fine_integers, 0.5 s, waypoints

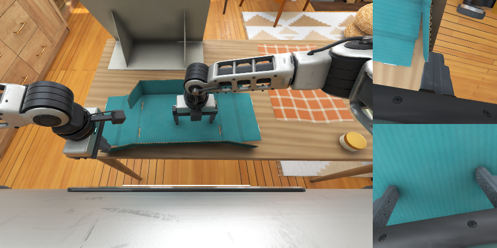R 375 -27 15, 0 0 -100, 4 -100 0, 110. L 249 226 89, -2 0 -100, -100 -3 2, 0. Base. Head 0 63. Camera 100 0 523, 46 0 -89, 0 -100 0
37452,-2722,1469,31408,673,-52,10985,24928,22639,8879,22418,-21840,-155,0,0,0,0,1,11003

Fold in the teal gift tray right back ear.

37362,-2823,-529,31396,631,-173,11000,22432,21841,4399,22503,-21842,-54,0,0,4,1,22,10992
